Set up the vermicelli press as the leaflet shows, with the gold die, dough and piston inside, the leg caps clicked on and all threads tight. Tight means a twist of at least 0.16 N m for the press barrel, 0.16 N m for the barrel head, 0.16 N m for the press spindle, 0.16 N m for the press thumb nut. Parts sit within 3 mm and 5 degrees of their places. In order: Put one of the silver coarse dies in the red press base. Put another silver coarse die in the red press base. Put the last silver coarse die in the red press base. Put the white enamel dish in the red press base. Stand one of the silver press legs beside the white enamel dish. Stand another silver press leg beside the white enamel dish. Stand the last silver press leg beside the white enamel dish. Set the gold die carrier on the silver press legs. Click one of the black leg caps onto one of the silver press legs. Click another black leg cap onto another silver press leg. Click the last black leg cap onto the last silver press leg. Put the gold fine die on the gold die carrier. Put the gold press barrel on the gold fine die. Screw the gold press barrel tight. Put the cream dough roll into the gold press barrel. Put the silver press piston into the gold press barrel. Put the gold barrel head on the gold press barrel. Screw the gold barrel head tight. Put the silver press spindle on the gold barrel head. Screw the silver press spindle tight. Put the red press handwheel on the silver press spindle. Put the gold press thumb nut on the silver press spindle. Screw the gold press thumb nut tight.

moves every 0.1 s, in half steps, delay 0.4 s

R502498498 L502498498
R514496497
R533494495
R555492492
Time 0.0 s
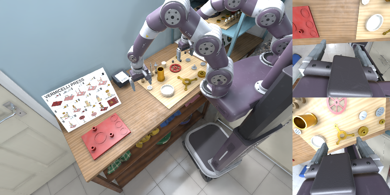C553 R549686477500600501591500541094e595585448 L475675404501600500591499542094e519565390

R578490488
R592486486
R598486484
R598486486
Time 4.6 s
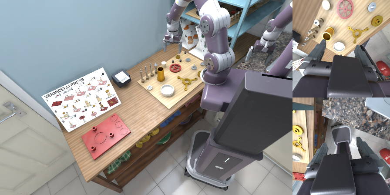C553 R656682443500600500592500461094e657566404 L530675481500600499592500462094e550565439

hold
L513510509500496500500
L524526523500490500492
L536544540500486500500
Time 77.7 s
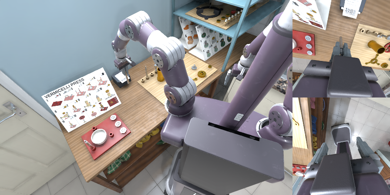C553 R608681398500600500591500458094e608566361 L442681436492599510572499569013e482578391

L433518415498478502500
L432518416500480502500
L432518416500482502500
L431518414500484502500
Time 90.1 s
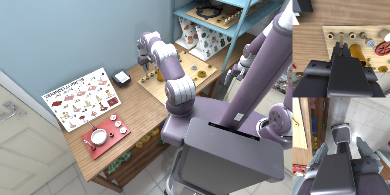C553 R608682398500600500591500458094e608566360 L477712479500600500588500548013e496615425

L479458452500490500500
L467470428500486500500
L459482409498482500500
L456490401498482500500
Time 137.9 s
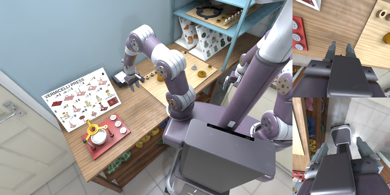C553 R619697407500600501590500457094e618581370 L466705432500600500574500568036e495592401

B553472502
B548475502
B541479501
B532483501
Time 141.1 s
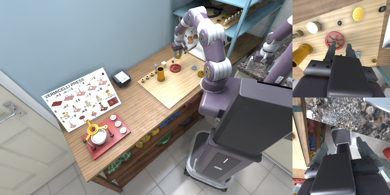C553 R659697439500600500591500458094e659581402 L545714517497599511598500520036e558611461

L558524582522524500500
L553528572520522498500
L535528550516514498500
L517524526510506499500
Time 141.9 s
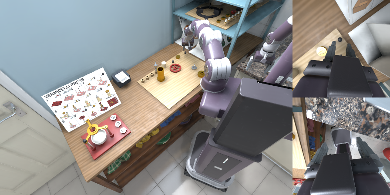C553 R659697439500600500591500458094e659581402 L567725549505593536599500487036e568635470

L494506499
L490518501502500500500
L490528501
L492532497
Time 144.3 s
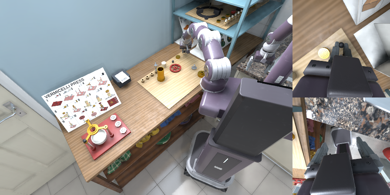C553 R659697439500600500591500458094e659581402 L559727544502592538600500495017e564630468

L428466422498470500500
L428466422498472500500
L428466422498474500500
L428468422498476502500
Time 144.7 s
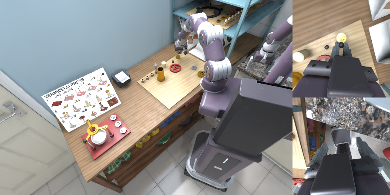C553 R659697439500600500591500458094e659581402 L542718527493592538598499519017e557615460

L426468422498478502500
L426466422498478500500
L426470422498476500500
L424474422500476500500
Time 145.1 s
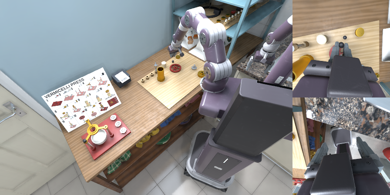C553 R659697439500600500591500458094e659581402 L526711510486592535593500537017e551604451

L424478420500474500500
L424484418498474500500
L422490417498474502500
L424496420498474502500
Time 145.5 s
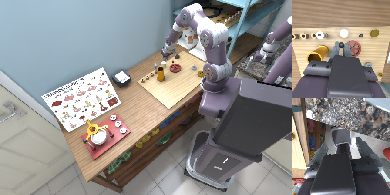C553 R659697439500600500591500458094e659581402 L512706496481593533586499551017e544596441

L435498429498476500500
L448502442500480500500
L466518460500488502500
L478536476500494502500
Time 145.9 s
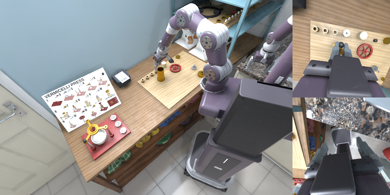C553 R659697439500600500591500458094e659581402 L494704478475593528573499568017e537594433

L487540487500496500500
L493536489500496500500
L497520494
hold
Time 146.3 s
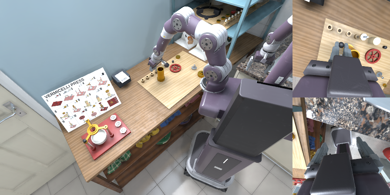C553 R659697439500600500591500458094e659581402 L488708471473593525568500573017e532596430

hold
hold
hold
hold
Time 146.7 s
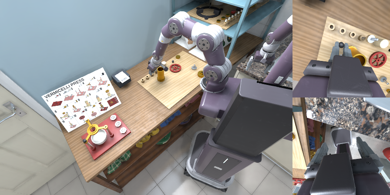C553 R659697439500600500591500458094e659581402 L487713470472593525566500575017e529600432

L502498498
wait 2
B499500500
B492504500
B479512499
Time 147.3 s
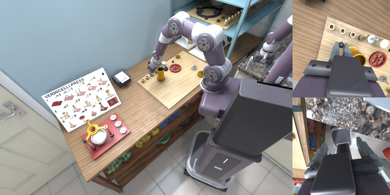C553 R659697439500600500591500458094e659581402 L487713470472593525567500575017e529600432

B466519499
B458522499
B456523498
B461521498
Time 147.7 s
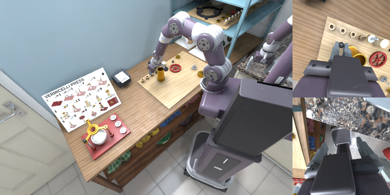C553 R657698437500600500591500458094e655581399 L484713468472593525567501575017e526600429

B472515499
B487507500
hold
hold
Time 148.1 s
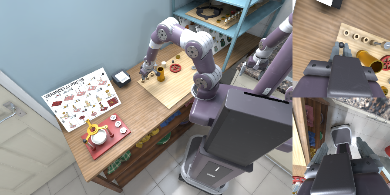C553 R640697424501600501591500458094e639581386 L468713456473593525567499574017e510600417

hold
hold
hold
hold
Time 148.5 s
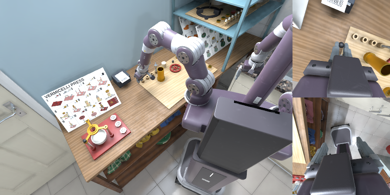C553 R637698421500600500591500458094e636582384 L465713454472593525567500574017e507600415

hold
hold
hold
L488494485500496500500
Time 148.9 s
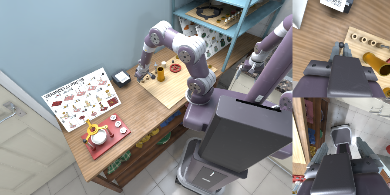C553 R636697421501600500591500458094e636581384 L464713453473593525567500574017e507600415

L471490467500490500500
L453484447500482500500
Re500500498 L437480429500478500500e463482470
L428478418500476500500
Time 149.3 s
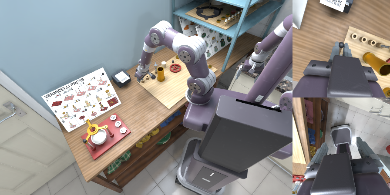C553 R637697421500600500591500458094e636581384 L464713453472593525566500575017e507600414

L425480414500474502500
L423478413500474502500
L425478414500474502500
L425476414500476500500
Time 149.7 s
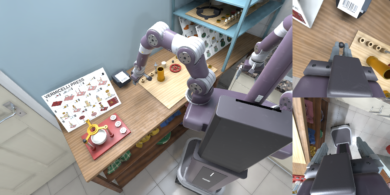C553 R637697421500600500591500458094e636582384 L453710442470593521556499583017e500597408

L427478414498476500500
L426478416498476502500
L428478418498478502500
L432478422500480502500
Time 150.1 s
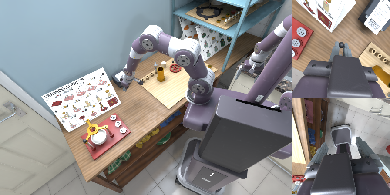C553 R637697421500600500591500458094e636582384 L435705422466593515537499593017e494597398

L437478429500480502500
L444482436498472502500
L454484443498466502500
L457484449500464502500
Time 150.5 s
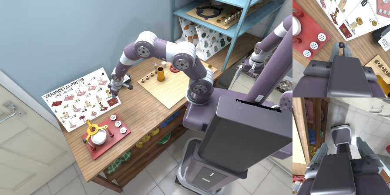C553 R637697421500600500591500458094e636582384 L421701407464593509524500597017e488599389

L457484449500462502500
L455486447500462500500
L455484447498462500500
L455484447498464502500
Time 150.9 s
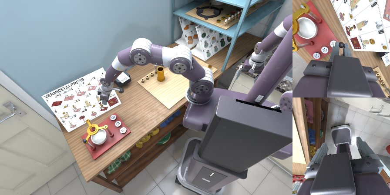C553 R637697421500600500591500458094e636582384 L408698393463593500499500600017e484602385

L457486447500464502500
L457490447500462502500
L457494449498464502500
L466504458498476502500
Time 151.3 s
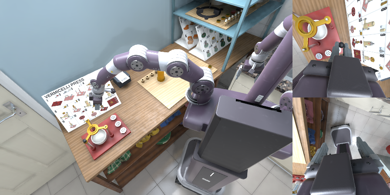C553 R637697421500600501591500458094e636582384 L399695383465593491474500597017e479609382

L479510472500486502500
L490508485
hold
L504498500
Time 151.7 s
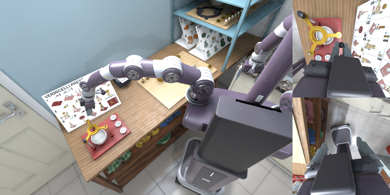C553 R637697421500600501591500458094e636582384 L389694372468593481450500587017e473622379

hold
hold
L502502498
L500506498
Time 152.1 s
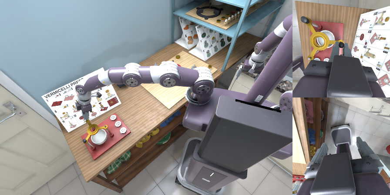C553 R637697421500600501591500458094e636582384 L387696370468593480447500585017e472625379

L500508498
L502508498
L502506498
Re498500498 L502506498e496502500
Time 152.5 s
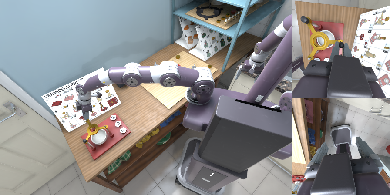C553 R637697421500600501591500458094e636582384 L387696369469593480447500585017e472626379

L502508498
L504508500
L504508500
L504508500
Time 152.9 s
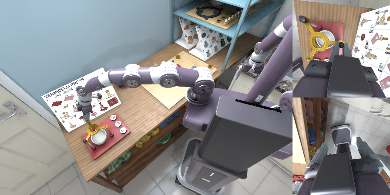C553 R637697421500600501591500458094e636582384 L386699369469593480447500585017e471627378

L502508500
L502508500
L502508500
L504508500
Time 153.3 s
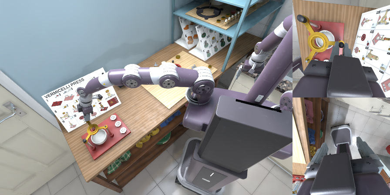C553 R637697421500600501591500458094e636582384 L386701369469593480447500585017e471628378

hold
hold
hold
L502498500500500500500
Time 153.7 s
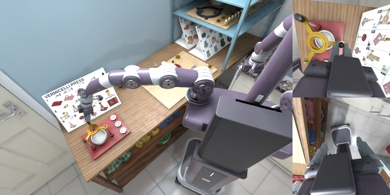C553 R637697421500600501591500458094e636582384 L386702369468593480447500585017e471629379

hold
hold
hold
L502500500500500500514
L502502500500500500512
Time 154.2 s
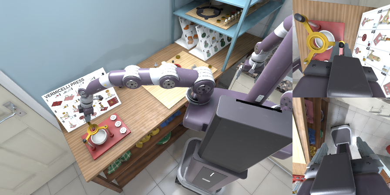C553 R637697421500600501591500458094e636582384 L386702369468592480447500585017e471628379

L504504500
L504502498502500500500
hold
hold
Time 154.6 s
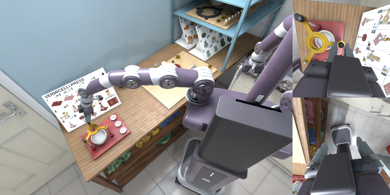C553 R637697421500600501591500458094e636582384 L386703369468593479447501585030e471629379

hold
L502484500
L504468500
L513456511500504500500
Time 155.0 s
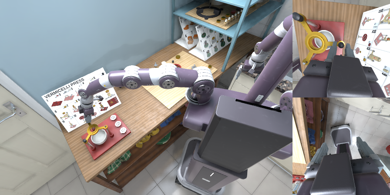C553 R637697421500600501591500458094e636582384 L386703369468593480447500585029e471629378

L524454525500510500500
L543464547500520498500
L563480569500530496500
L574492580500536496500
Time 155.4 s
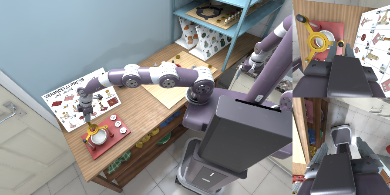C553 R637697421501600501591500458094e636582384 L388697371468593481449500586029e472624379

L576502582502538496504
L576506582502538496500
L574506580500538496500
L572506578500540496500
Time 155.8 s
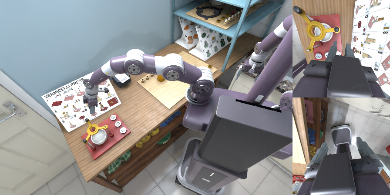C553 R637697421501600500591500458094e636582384 L399693383466593487466500594029e480606384

L570506576500538496500
L569504576500538496500
L567504573500538496503
L567506573500538496500
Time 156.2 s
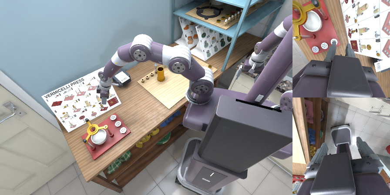C553 R637697421501600500591500458094e636582384 L415695400465594498495501600033e488597390

L565506571500538496496
L567506571500538496500
L571506572500534496500
L572506576500532496500
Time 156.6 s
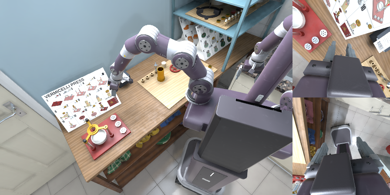C553 R637697421501600500591500458094e636582384 L431696418468594508526501596036e494592396

L576506582500530496500
L580506585500528496500
L582506583498528496500
L580506585498528496500
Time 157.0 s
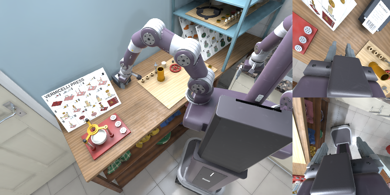C553 R637697421501600500591500458094e636582384 L445697432472595514547501588032e500589403

L580506585500528496504
L582506583500530498500
L582506583500530498500
L582506583498530496500
